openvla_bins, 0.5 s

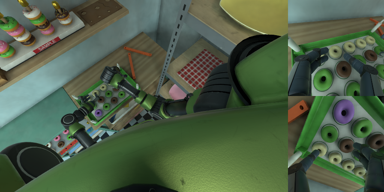R -201 -113 861, -7 30 95, -13 94 -31, 86, tips 0 -52 146, 12 51 146, -12 51 147. L -370 2 811, -15 -55 82, 96 -26 0, 37, tips 0 28 145, 12 -27 147, -12 -27 146. Base. Camera 848, 0 -33 -94

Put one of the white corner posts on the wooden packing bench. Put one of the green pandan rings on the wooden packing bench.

81 178 116 126 134 113 174 128 128 128 128 128 128 128 128 128 56 151 123 177 91 116 76 128 128 128 128 128 128 128 128 128 128 128 128
